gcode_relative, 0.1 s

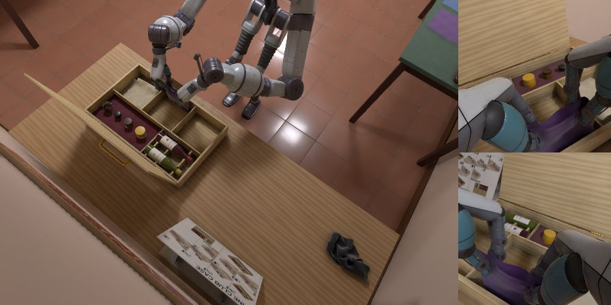R 728 -84 950, -8 33 -94, 99 11 -5, 0, tips 21 44 155, 30 65 156, 6 64 155. L 731 15 950, -10 -32 -94, -99 15 5, 0, tips 21 -47 154, 30 -67 156, 6 -65 155. Base. Camera 1333 599 2197, -37 -17 -91, -58 81 8

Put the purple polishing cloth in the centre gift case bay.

T1 G91 G1 X1.0 Y0.0 Z-1.3 A-0.2 B0.5 C0.3 S0.6
T2 G91 G1 X1.8 Y-0.2 Z-2.1
